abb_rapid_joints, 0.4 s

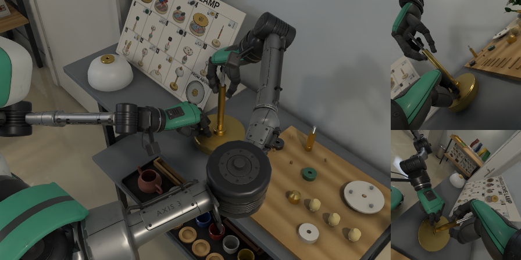R joints 107 32 -83 60 120 -82 -56, 606 -114 159, 0 -1 -100, 6 100 -1, 18, tips 15 30 124, 24 63 126, 6 64 126, -10 40 66, -21 39 60. L joints 55 20 -62 106 3 -56 49, 564 -94 21, 45 -24 -86, -76 40 -51, 0, tips 9 -54 119, 16 -58 127, 6 -44 70, -10 -42 61, -21 -40 56. Torso joints 198. Base. Camera -13 -540 770, 55 45 -71, 64 -77 1
T_ROB_R: MoveAbsJ [107.2,31.6,-82.9,60.3,120.4,-81.7,-56.4], vmax, fine, tool0;
T_ROB_R: g_MoveTo 18.3;
T_ROB_R: Set_thumb [14.9,30.1,124.3];
T_ROB_R: Set_index [23.6,63.0,125.6];
T_ROB_R: Set_middle [6.3,63.8,125.6];
T_ROB_R: Set_ring [-10.0,40.4,65.8];
T_ROB_R: Set_little [-21.4,39.3,59.6];
T_ROB_L: MoveAbsJ [54.7,19.9,-62.0,105.9,2.8,-56.4,49.4], vmax, fine, tool0;
T_ROB_L: g_MoveTo 0.0;
T_ROB_L: Set_thumb [9.2,-53.7,118.8];
T_ROB_L: Set_index [15.6,-57.9,127.1];
T_ROB_L: Set_middle [6.5,-44.3,69.5];
T_ROB_L: Set_ring [-9.8,-41.5,61.2];
T_ROB_L: Set_little [-21.1,-40.0,55.9];
Set_torso [197.7];
Set_base [0.0,0.0,0.0];

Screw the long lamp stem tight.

T_ROB_R: MoveAbsJ [107.1,30.7,-82.9,58.7,120.2,-81.7,-56.7], vmax, fine, tool0;
T_ROB_R: g_MoveTo 12.4;
T_ROB_R: Set_thumb [14.9,35.1,124.3];
T_ROB_R: Set_index [23.4,62.1,125.6];
T_ROB_R: Set_middle [6.3,63.0,125.4];
T_ROB_R: Set_ring [-10.0,40.5,65.2];
T_ROB_R: Set_little [-20.9,39.4,58.9];
T_ROB_L: MoveAbsJ [54.3,19.6,-62.7,103.6,3.3,-55.8,49.2], vmax, fine, tool0;
T_ROB_L: g_MoveTo 0.4;
T_ROB_L: Set_thumb [15.5,-47.7,122.4];
T_ROB_L: Set_index [18.0,-41.7,122.2];
T_ROB_L: Set_middle [6.5,-43.9,69.3];
T_ROB_L: Set_ring [-10.0,-41.5,60.7];
T_ROB_L: Set_little [-20.7,-40.0,56.1];
Set_torso [196.9];
Set_base [-0.2,0.1,0.0];
